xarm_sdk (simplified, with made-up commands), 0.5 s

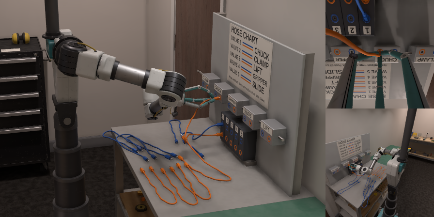R 668 -20 217, 99 0 -12, 6 87 49, 4, tips 0 -9 200, 9 4 200, -4 3 198. Base. Camera -233 -2191 1025, 28 90 -34, 96 -29 1
arm.set_servo_cartesian([668.2, -19.7, 216.7, 104.1, 59.5, 102.1])
arm.set_gripper_position(17)
arm.move_thumb(0.0, -9.1, 200.4)
arm.move_index(9.4, 4.3, 200.4)
arm.move_middle(-4.2, 2.9, 197.6)
base.move(0.0, 0.0, 0.0)

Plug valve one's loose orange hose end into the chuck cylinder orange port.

arm.set_servo_cartesian([687.5, -25.0, 217.2, 104.0, 59.5, 101.7])
arm.set_gripper_position(0)
arm.move_thumb(0.0, 5.6, 195.3)
arm.move_index(-5.8, -1.2, 195.3)
arm.move_middle(-2.2, 0.4, 199.9)
base.move(0.1, 0.0, 0.0)
